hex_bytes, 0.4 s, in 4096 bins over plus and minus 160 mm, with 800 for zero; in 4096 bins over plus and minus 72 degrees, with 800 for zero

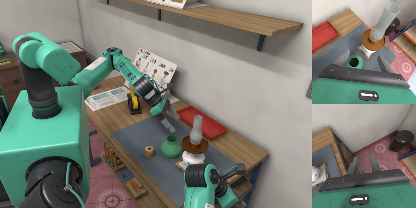R 268 653 492, 67 71 21, 29 0 -96, 37. L 86 607 838, 64 75 -17, -26 0 -97, 88. Camera 821, 1 52 85, 100 -1 0

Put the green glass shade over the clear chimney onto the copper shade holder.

8007FD7FC800800800A9A4F467D8DF7867FF889323
